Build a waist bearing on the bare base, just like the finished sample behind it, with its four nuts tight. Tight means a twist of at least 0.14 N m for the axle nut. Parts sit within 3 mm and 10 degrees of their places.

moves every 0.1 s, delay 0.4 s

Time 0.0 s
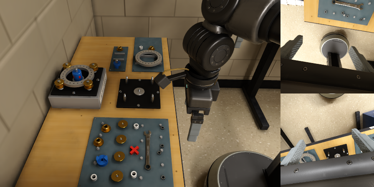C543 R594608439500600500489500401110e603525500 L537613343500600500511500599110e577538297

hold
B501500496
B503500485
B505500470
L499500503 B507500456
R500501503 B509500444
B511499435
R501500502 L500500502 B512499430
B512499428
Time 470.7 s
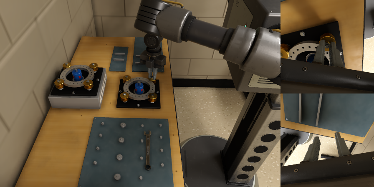C543 R530647532500600500459500591035e569560575 L520673462500600500576500435012e516571409

L501499500500556500500
L500499500500556500500e501499501
L500499500500556500500e500502499
L500499500500556500500e500501499
L500499500500555500500e499500499
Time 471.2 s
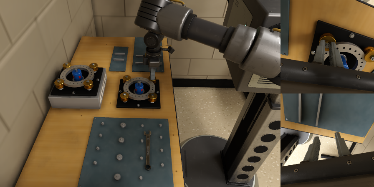C543 R530647532500600499459500591035e569560575 L520673462500600500485500401012e516570410

L500499500500557500500e499499500
L500499500500556500500e499500499
L500499500501556500500e499500499
L500499500500556500500e500499499
L500499500500556500500e500500499
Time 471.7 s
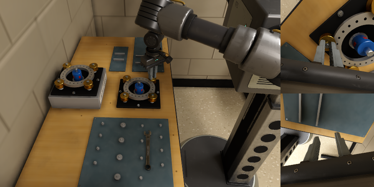C543 R530647532500600499459500591035e569560575 L520673462500600500408500460012e516571410

L500499500500556500500e500500499
L500499500500556500500e499499499
L500499500500556500500e499500499
L500499500500552500500e500499499
L500499500500534500500
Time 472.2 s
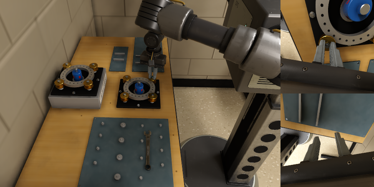C543 R530647532500600499459501591035e569560575 L520673462500600500417500556012e516571409

hold
hold
hold
L500499500500500500514
L500499500500500500509
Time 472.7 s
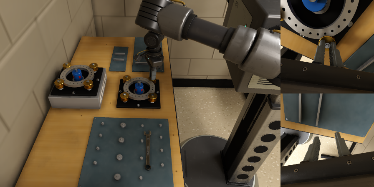C543 R530647532500600499459500591035e569560575 L520673462500600500472500596012e516571410

hold
hold
L500500499500497500500
L500500499500481500500
L500500500500463500500
L500500500501453500500
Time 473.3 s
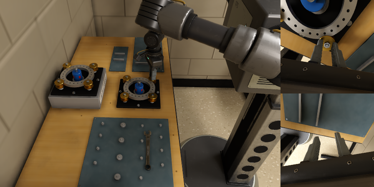C543 R530647532500600499459500591035e569560575 L520673462500600500472500596021e516571410

L500500500500452500500
L500500500500452500500
L500500500500451500500
L501500500500452500500
L500500500500452500500e499506499
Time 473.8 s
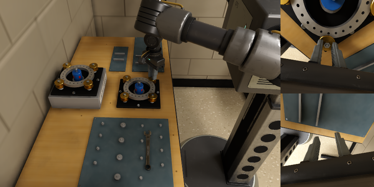C543 R530647532500600499459500591035e569560575 L520673462500600500428500569021e514576407

L500500500500452500500e500502500
L500500500500452500500
L501501500500451500500e500501500
L500500500500454500500
L500499500500471500500
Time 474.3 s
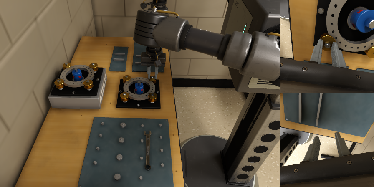C543 R530646532500600500459500591035e569559575 L520673462500600500401500490021e513580406

L501499499500488500500
hold
hold
hold
L500500500500501500479
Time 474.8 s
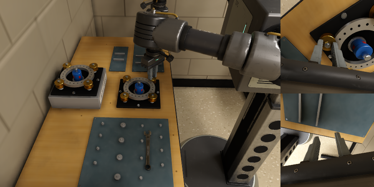C543 R530647532500600499459500591035e569560575 L520673462500600500430500429021e513582406

hold
hold
L500500500
hold
hold
L500500500500511500500
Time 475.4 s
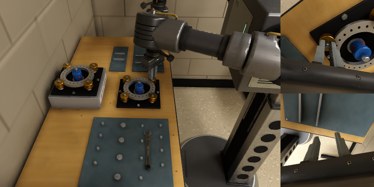C543 R530647532500600499459500591035e569560575 L520673462500600500430500428012e513582406

L500500500500523500500
L500500500500529500500
L500500500500529500500
L500500500500529500500
L500500500500528500500
L500500500500523500500
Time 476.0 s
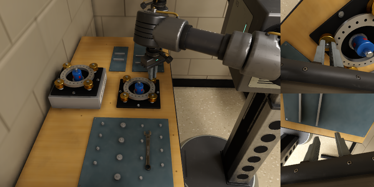C543 R530647532500600500459500591035e569560575 L520673462500600500414500449012e513580406

L500500500500516500500
L500500500500510500500
L500500500500506500500
L500500500500505500500
L500500500500504500500
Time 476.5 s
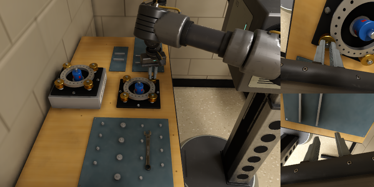C543 R530647532500600500459500591035e569560575 L520673462500600500401500489012e514577407

L500500500500504500500
L500500500500505500500
L500500500500505500500
L500500500500505500500
L500500500500504500500
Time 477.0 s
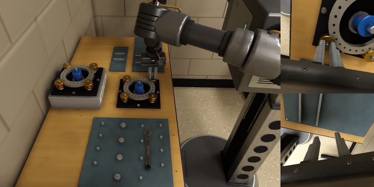C543 R530647532500600499459500591035e569560575 L520673462500600500400500497012e514576408

L500500500500504500500
L500500500500505500500
L500500500501505500500
L500500500501505500500
L500500500500505500500e501495502
